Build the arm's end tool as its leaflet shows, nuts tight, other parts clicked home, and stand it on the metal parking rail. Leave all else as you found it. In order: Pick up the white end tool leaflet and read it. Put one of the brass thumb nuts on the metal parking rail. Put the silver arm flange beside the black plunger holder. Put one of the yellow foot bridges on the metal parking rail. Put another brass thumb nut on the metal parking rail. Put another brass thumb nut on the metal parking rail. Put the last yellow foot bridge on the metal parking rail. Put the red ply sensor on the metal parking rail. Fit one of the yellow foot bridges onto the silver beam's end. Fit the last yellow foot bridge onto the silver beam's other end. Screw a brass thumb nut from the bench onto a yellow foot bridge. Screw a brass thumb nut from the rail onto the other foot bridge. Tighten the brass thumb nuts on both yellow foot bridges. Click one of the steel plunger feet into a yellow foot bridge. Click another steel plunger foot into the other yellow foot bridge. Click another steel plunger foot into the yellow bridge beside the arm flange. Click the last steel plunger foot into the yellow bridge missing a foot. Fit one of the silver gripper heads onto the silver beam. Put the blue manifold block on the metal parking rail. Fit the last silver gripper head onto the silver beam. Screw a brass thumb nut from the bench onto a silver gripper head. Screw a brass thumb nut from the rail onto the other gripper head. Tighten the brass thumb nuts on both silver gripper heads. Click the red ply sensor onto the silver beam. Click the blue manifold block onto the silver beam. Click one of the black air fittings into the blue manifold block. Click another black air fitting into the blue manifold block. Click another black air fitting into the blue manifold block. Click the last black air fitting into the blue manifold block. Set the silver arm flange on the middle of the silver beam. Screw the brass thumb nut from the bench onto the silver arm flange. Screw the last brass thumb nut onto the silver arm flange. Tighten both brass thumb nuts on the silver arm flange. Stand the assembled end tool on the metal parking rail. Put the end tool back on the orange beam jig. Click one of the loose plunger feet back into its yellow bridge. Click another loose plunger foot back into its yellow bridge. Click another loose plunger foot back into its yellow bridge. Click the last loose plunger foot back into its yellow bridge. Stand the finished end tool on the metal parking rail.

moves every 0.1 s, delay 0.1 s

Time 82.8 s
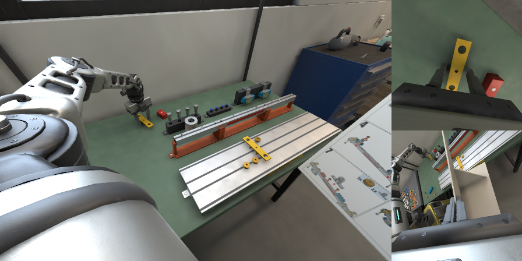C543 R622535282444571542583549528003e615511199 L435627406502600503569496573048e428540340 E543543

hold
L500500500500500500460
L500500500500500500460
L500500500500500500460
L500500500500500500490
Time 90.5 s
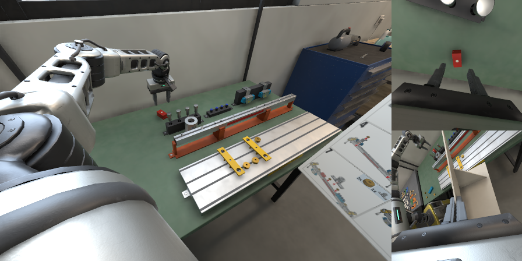C543 R622535282444571542583549528003e615511199 L459604416487598516413497450052e438535344 E543543

L495516505502488501500
L498506502501495501500
hold
hold
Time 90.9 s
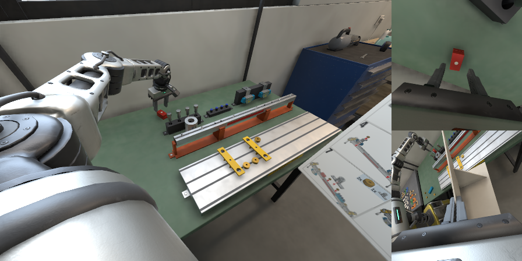C543 R622535282444571542583549528003e615511199 L455615419482597514431497428052e445540346 E543543

L500504500500500500500
L500509501500499500500
L500515501500498500500
L500519501
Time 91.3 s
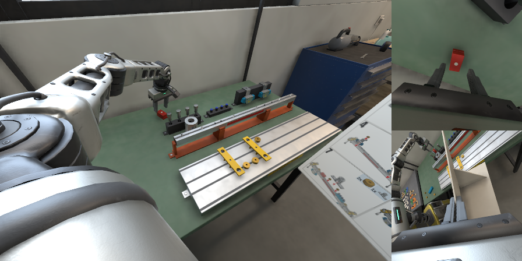C543 R622535282444571542583549528003e615511199 L455617419481597513432497427052e446541346 E543543

L499518500
L500515500
L500510500
L500505500
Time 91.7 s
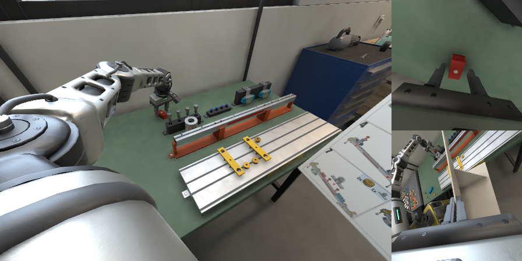C543 R622535282444571542583549528003e615511199 L455623419481597513433497426052e450546346 E543543

hold
hold
L500500500500500500460
L500500500500500500460
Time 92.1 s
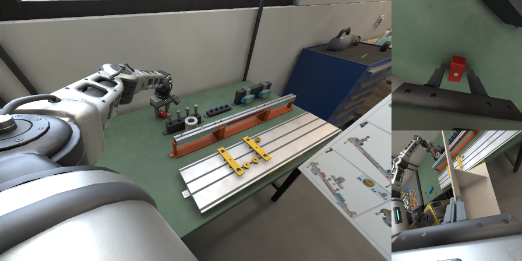C543 R622535282444571542583549528003e615511199 L455625419481597513432497426052e451547346 E543543

L500500500500500500460
L500500500500500500490
L500500500500500500490
L500500500500500500490
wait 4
L501496499
L502489498500502500500
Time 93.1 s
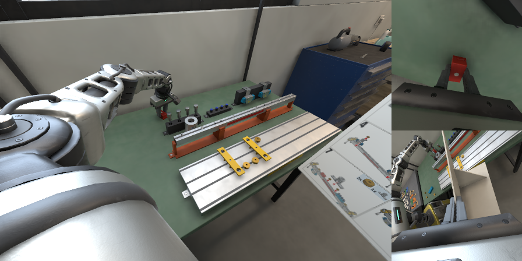C543 R622535282444571542583549528003e615511199 L455625419481597513433497426029e451547346 E543543

L503475494500507500500e477476499
L507462489500513499500
L511452483499519499500
L515447479499524500500
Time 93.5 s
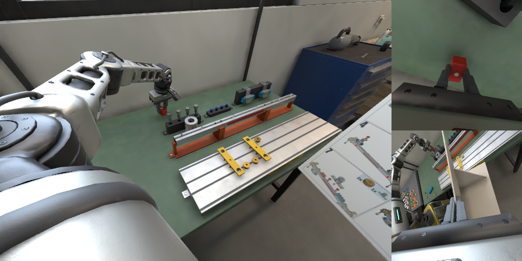C543 R622535282444571542583549528003e615511199 L457616417483597515425497434029e442538345 E543543

L519449475500526500500
L522456470500527500500
L526470462499528500500
L531484455499528500500
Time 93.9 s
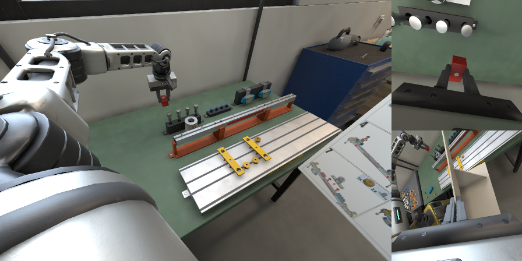C543 R622535282444571542583549528003e615511200 L465595406490597521406498465029e426530339 E543543

L535493450499527500500
L537498447499527500500
L538500446499528500500
L537501446500528500500
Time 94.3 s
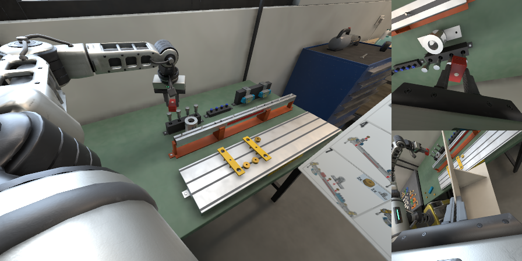C543 R622535282444571542583549528003e615511199 L477590389497597523400497500029e420531335 E543543

L537501446500528500500e505497502
L537502445499528500500e510494506
L536506448499528500500
L533514452499527500500
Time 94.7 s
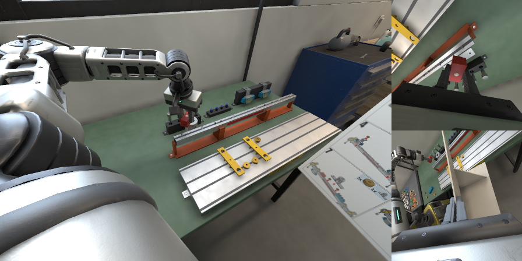C543 R622535282444571542583549528003e615511199 L493590366506597523408496540029e421530336 E543543

L528529459499527500500
L522542467499527500500
L516547475499524500500
L512545482500519499500e519509509
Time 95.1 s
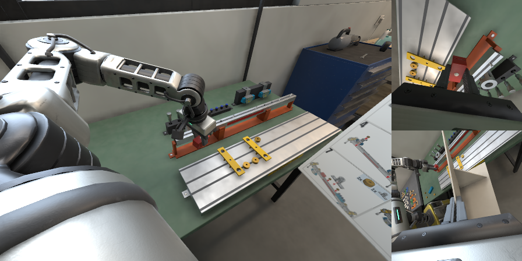C543 R622535282444571542583549528003e615511199 L507602345515597517435496576029e429531341 E543543

L507535489500512499500
L503524495
L501514499500502500500
L500507500
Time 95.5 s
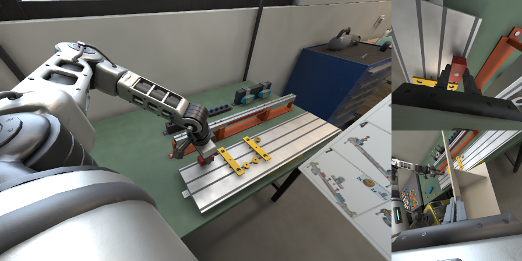C543 R622535282444571542583549528003e615511199 L511617340518597514451497587029e436534343 E543543

L500503500500500500500
hold
hold
L500502500500500500515
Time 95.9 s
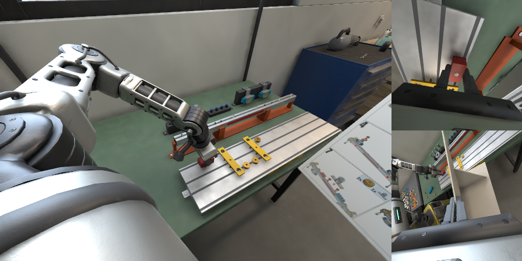C543 R622535282444571542583549528003e615511200 L511618340519597514452497587029e436535344 E543543

hold
L500501500
hold
L500497500
L500494500
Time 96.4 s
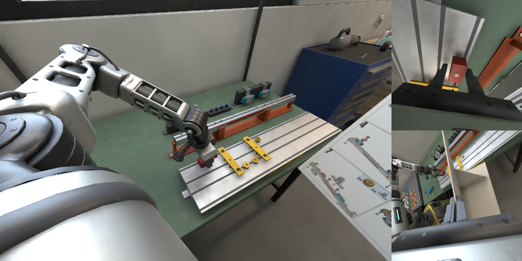C543 R622535282444571542583549528003e615511199 L511619340518597514452497587044e436535344 E543543

L499488500
L499480499499500501500
L498471496
L496463492499500503500
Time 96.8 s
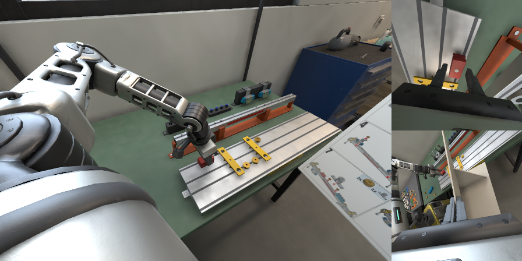C543 R622535282444571542583549528003e615511199 L511614340518597513452497587044e435534343 E543543

L494456487498499505505
L492450482496500507500e499482498
Re499499500 L490447480496500508497e500479499
L489445479496500508500e502479499
